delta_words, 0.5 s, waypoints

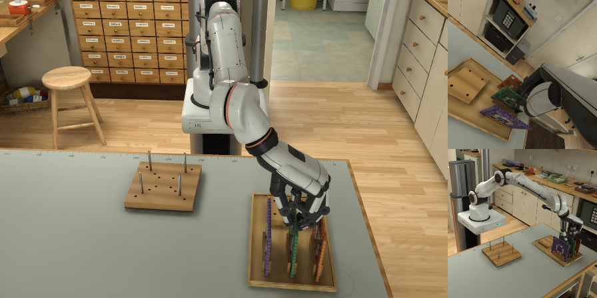R 155 640 683, -1 99 -12, 100 0 -9, 2, tips 21 54 176, 34 77 178, 9 77 177, -14 58 80, -31 59 73. Base. Camera 772, 0 56 83, 100 -1 0

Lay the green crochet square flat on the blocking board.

R up 47 away 2 tipaway 0 close 2t502519493i498490496m499491496r499503499l500501499 B500500500
